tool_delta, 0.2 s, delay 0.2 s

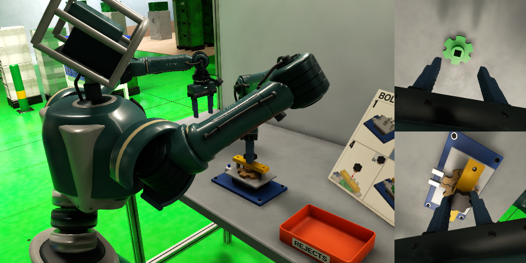R 126 450 910, 0 100 0, -19 0 -98, 33. L -4 444 1307, 0 100 0, -80 0 -60, 62. Base. Camera 555, -2 37 93, 100 6 0

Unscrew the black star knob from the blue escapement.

R500500497500500416467 L500500499 B500500500
